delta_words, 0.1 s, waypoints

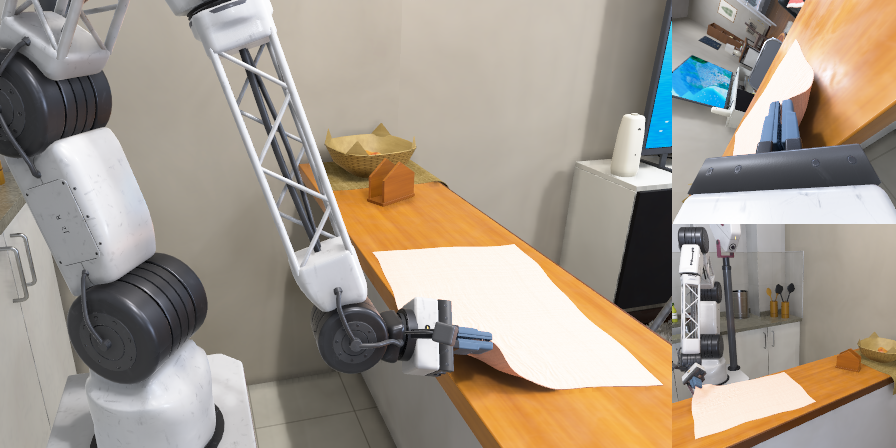R 196 441 659, 97 21 13, -6 70 -72, 2. Camera 504, 0 37 93, 100 0 0

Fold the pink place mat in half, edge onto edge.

R right 12 up 16 away 16 tipnear 13 ccw 3 tipleft 1 close 2
